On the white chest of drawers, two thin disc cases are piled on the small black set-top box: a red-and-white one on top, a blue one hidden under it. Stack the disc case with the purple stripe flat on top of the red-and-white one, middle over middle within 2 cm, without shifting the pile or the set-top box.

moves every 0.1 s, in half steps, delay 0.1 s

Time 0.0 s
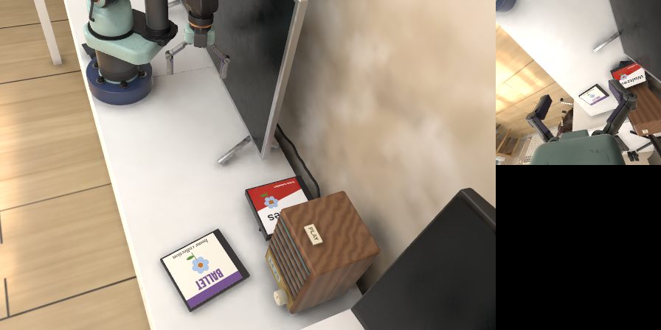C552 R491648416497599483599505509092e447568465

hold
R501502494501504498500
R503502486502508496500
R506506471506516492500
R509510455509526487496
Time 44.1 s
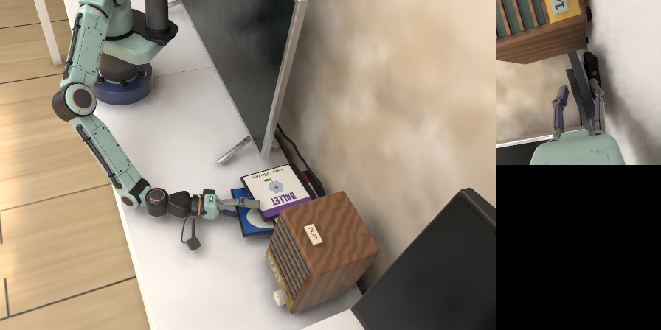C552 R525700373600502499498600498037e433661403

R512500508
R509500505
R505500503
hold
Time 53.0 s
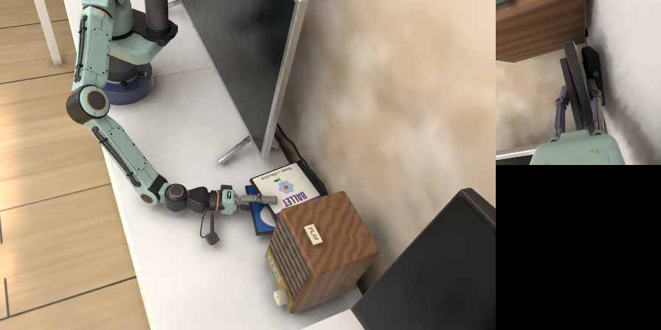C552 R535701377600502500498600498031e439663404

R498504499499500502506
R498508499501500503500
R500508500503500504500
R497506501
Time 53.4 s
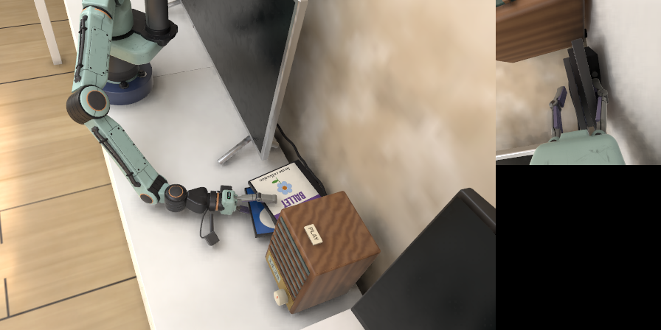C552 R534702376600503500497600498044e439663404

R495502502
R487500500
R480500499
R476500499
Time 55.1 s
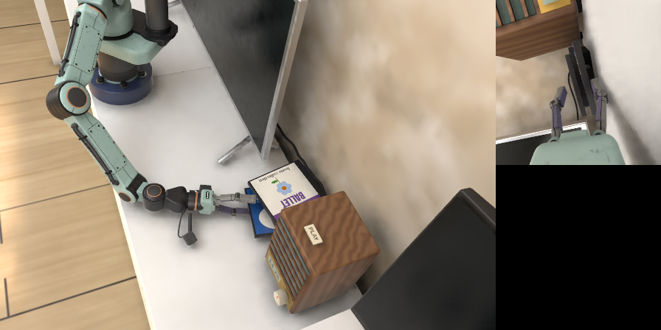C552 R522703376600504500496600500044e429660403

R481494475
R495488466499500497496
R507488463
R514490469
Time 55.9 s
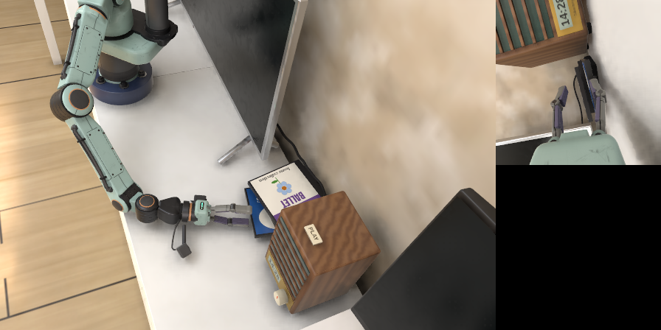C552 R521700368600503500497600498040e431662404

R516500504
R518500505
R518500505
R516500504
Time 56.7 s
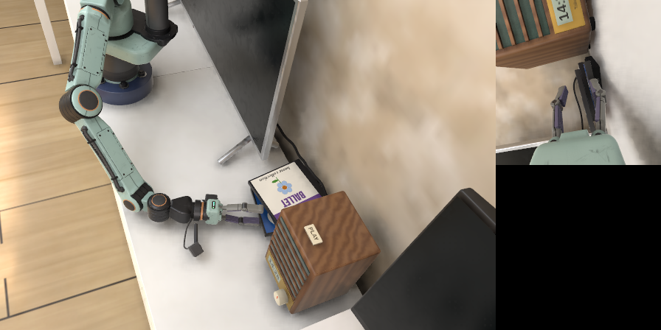C552 R527700369600502500498600498040e436663404

R501500503
R495500502500500500505
R487506512502500501500
R484510523503500504503
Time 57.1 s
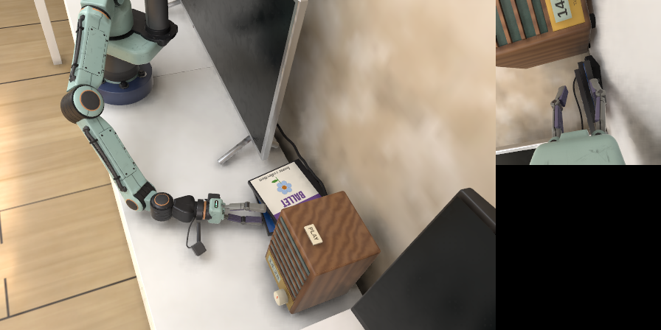C552 R528700370600503500497600498040e436663404

R486512533
R490510533
R493508523
R496504512
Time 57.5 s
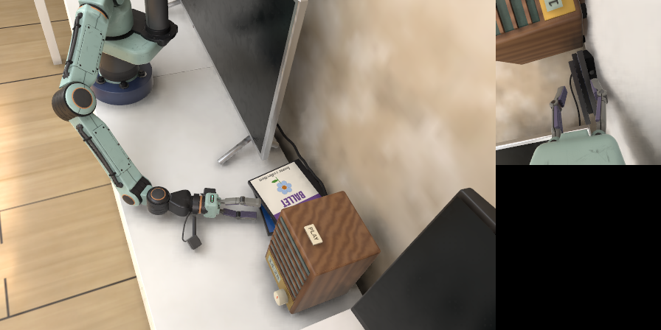C552 R525702374600504500496600500043e432661403

hold
hold
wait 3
R504500500
R510500503
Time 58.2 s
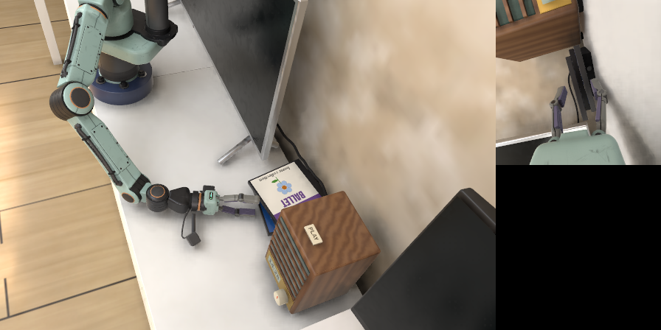C552 R525702376600504500496600500043e432661403

R517500506
R524500510
R529500510
R529500510
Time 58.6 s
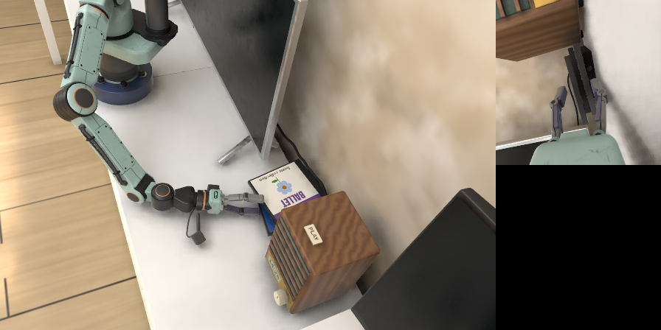C552 R528702377600504500496600500043e433661403

R521500506
R515500505500500500494
R508498502498500499500
R504496502497500496488
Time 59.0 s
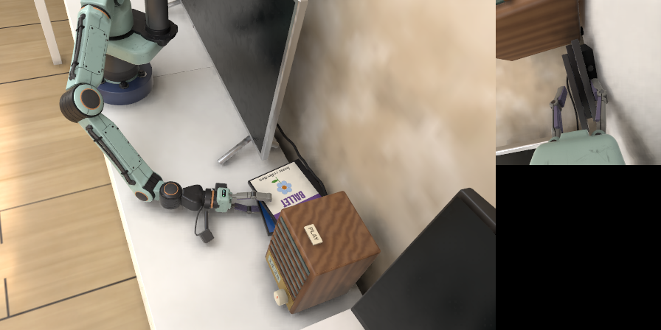C552 R532702378600504500496600500043e436661403

R502494501
R500494500
R500494500501500498500
hold
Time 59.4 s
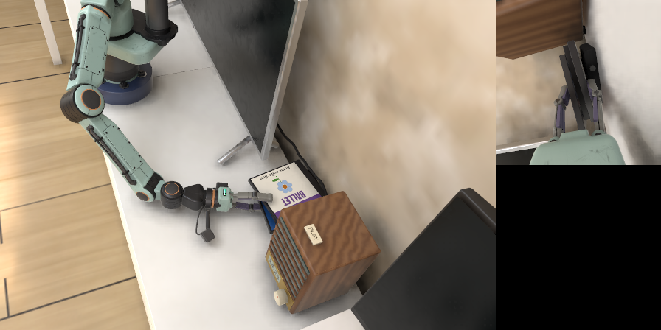C552 R532702378600503500497600498031e436662403

hold
R500500500500500500487
hold
hold
hold
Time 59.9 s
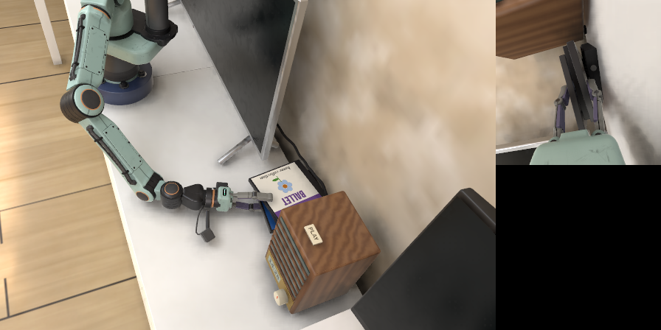C552 R532701378600502500498600499030e436662403

hold
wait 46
R498500499
R495500497
R491500495
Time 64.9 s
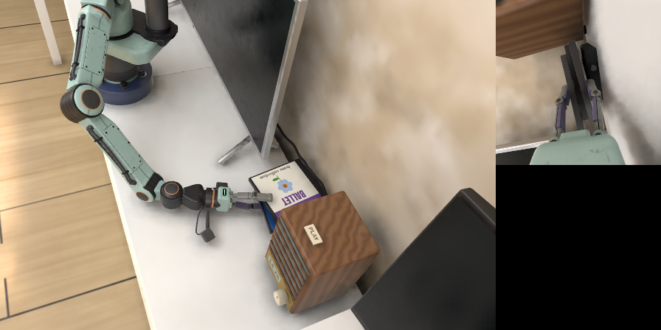C552 R532701378600502500498600499028e436662403

R488500492500498500500
R487500491
R488500489500496500500
R488500489
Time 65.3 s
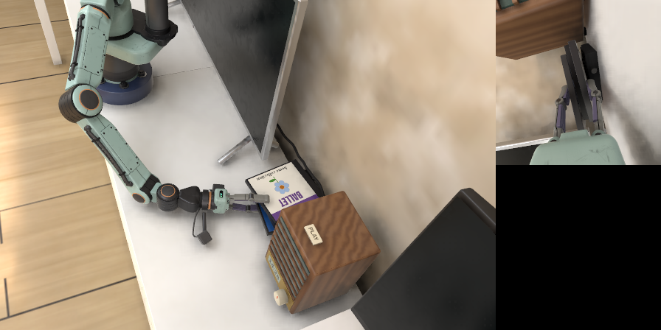C552 R530701377600502501498600498028e436662403

R488498489500496500500
R488498489
R488500489500496500500
R489500490
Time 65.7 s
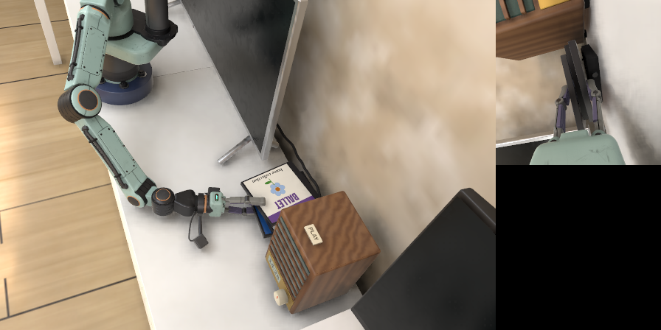C552 R528701375600502503498600498028e435662404

R489500490500496500500
R490500493
R492500494
hold
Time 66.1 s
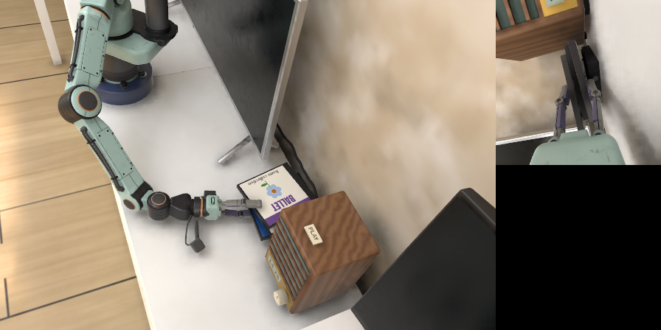C552 R526701373600502505498600498028e435663404

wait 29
R503500499
R506500501500500500509
hold
R504500500500500500515
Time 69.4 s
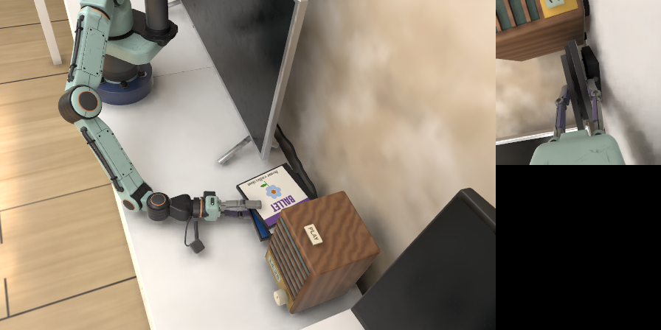C552 R526701373600502505498600498028e435664404

R502502501502500501503
hold
R500502500502500501494
R500502500
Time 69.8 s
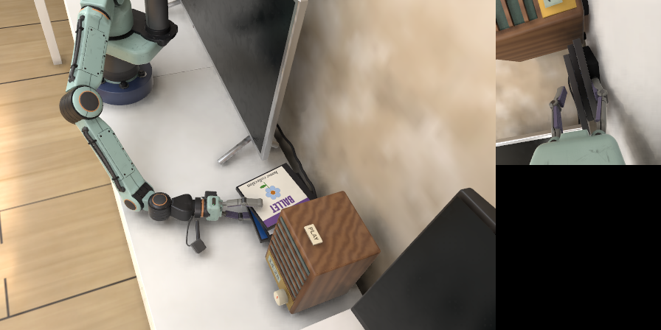C552 R527702373600503505497600499042e435664404

R500504500502500501511
R500504500501500503500
hold
hold
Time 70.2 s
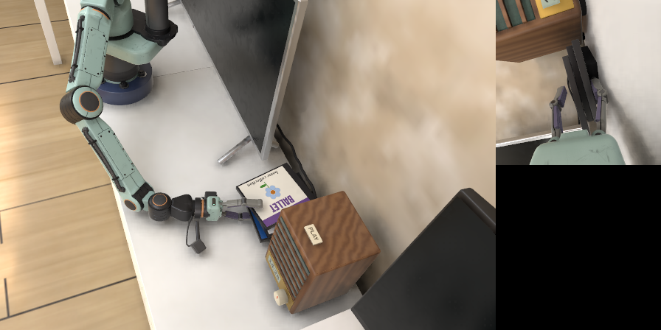C552 R527702373600503505497600499043e435664404

hold
R496502500
R489502499
R478500500
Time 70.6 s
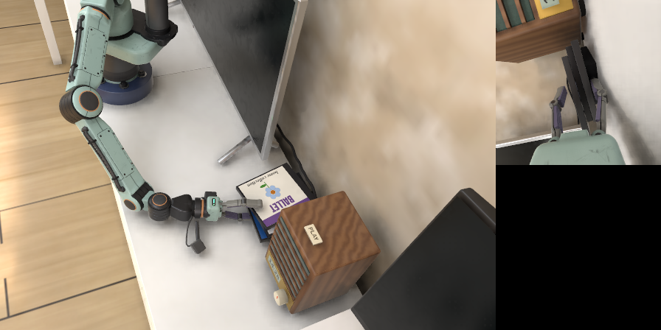C552 R526702373600504505496600499043e435663404

R467500499
R461498498
R458496499
R457488505
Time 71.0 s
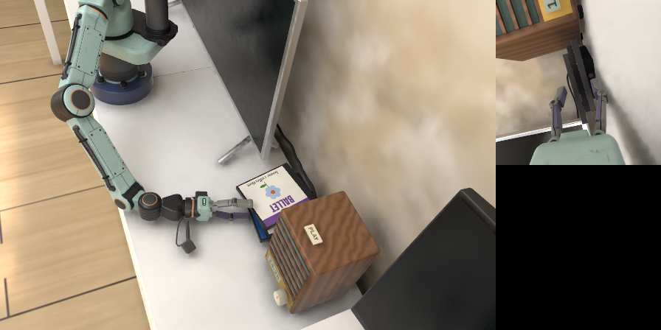C552 R521702373600504505496600499043e431662404

R454480515498500499500
R457474528
R460470538
R466472550
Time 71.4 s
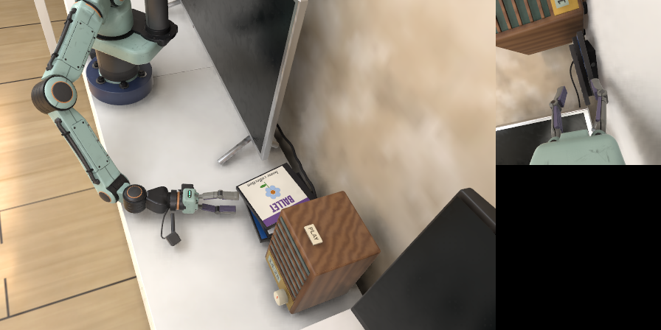C552 R513699376600504505496600498043e424658403

R470474559
R481480564
R496488565
R517494556
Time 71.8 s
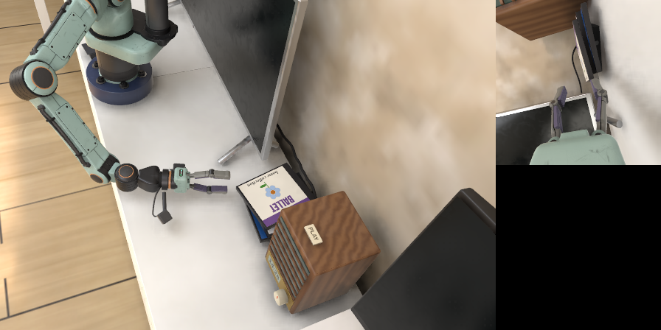C552 R508695387600504505497600498043e416649404

R536498545
R550498534
R556500526
R554500518
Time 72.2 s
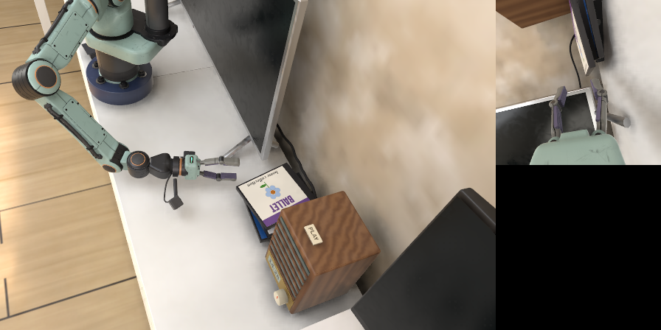C552 R514694394600504505497600498043e418648403

R545500509
R532500498
R521500490
R512500486
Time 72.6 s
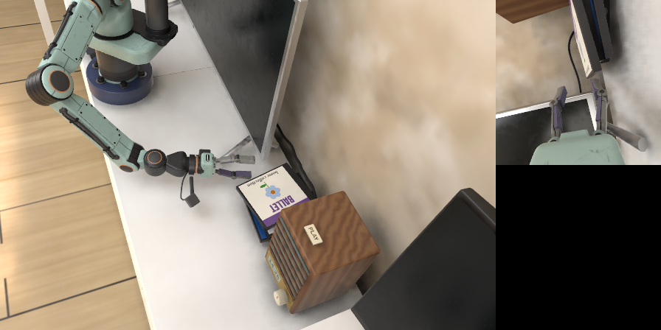C552 R522694396600503505497600498043e424649402

R510500485
R509500487
R509500487
R506500488
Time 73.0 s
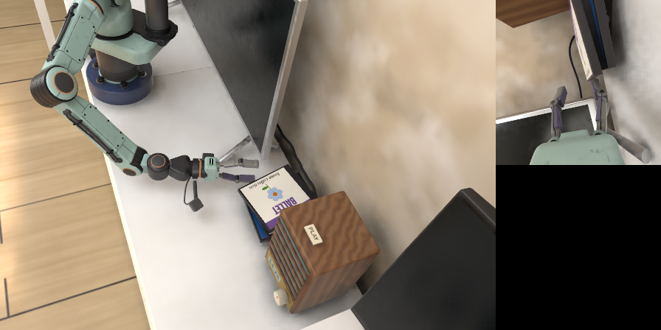C552 R524694393600504505497600498043e426650402

R505500491
R500500500
R495500509
R493500510
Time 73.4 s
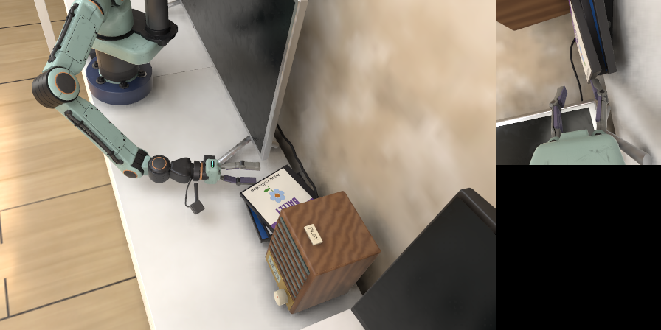C552 R524694392600504505497600498043e427650401

hold
hold
hold
R494498499500500504500
R487494500499500511500
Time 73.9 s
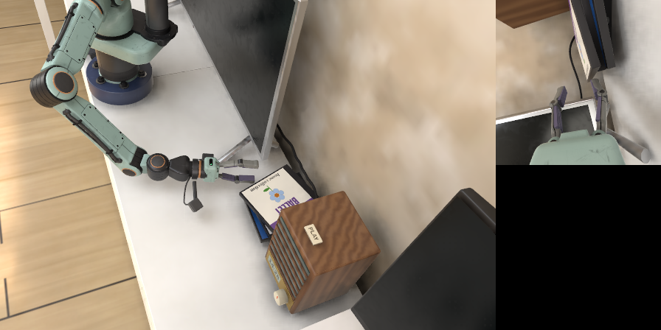C552 R524694393600504505497600498043e426650402

R472488497497500523500
R461482498497500532514
R453474496497500541500
R449466499498500544535
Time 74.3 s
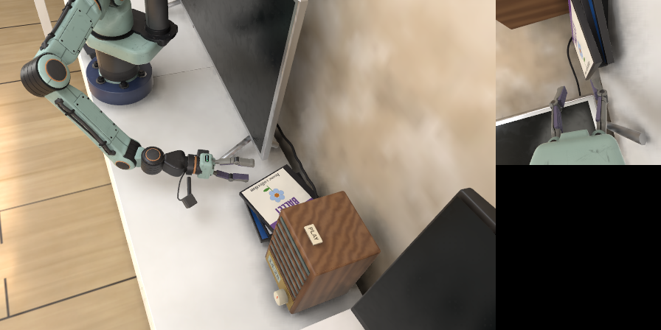C552 R520692393599515505485599497043e424640401

R450456497499500547500
R450448497497500546535
R453440496498500544500
R456440498497500541500
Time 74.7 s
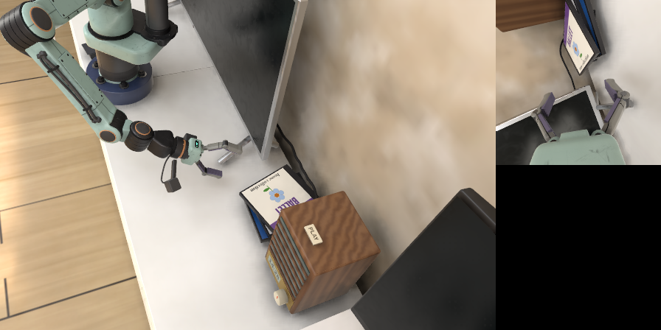C552 R510685392591541505459591496090e422616405

R467450499499500533500
R478464500500498522500
R489480499501500512500
hold
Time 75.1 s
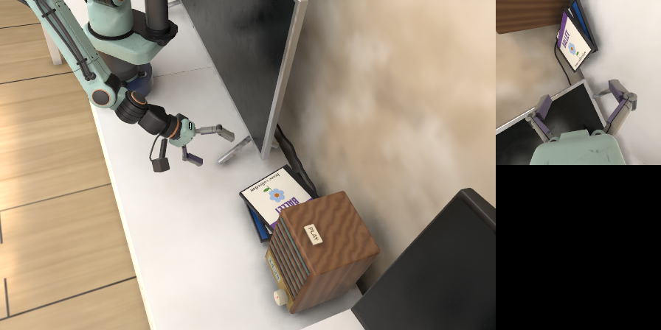C552 R504676392580560504440580495092e424598414

R500498500499500502500
hold
hold
hold
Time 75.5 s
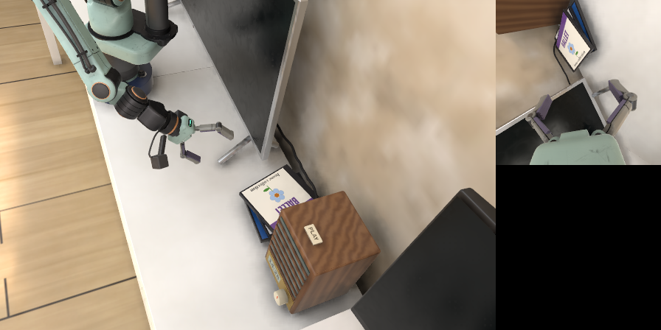C552 R503675392579562504438579495092e424596416

hold
hold
hold
hold
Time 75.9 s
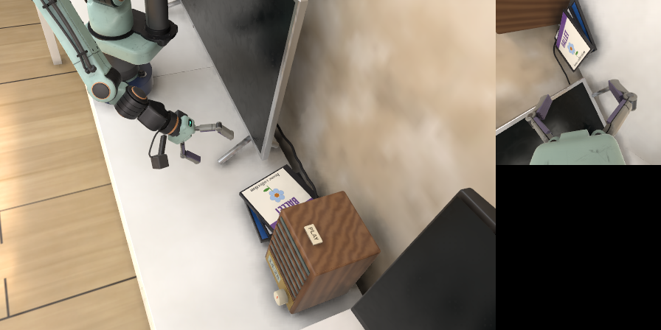C552 R503675392579562504438579495092e424596416

hold
hold
hold
hold
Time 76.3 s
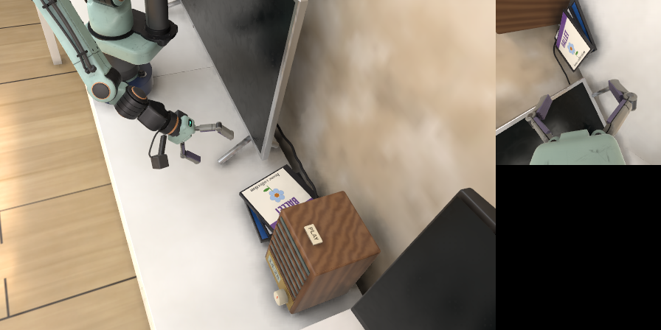C552 R503675392579562504438579495092e424596416

done
